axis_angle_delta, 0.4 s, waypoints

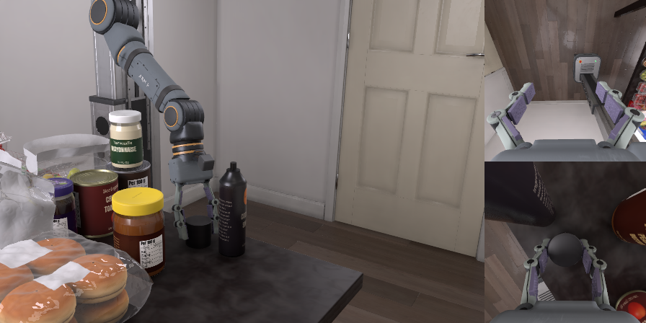R 498 -399 32, 29 -17 -94, -50 -87 0, 52. L 402 337 578, 0 0 -100, 0 -100 0, 106. Camera 1094 -1149 472, -53 80 -30, 83 56 2

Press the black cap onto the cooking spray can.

right position: -0.1 -0.1 4.3; rotation: -0.88 0.40 -0.27 0.2; gripper: 4.2
left position: 0.1 0.0 0.0; rotation: -0.06 -1.00 0.02 0.1
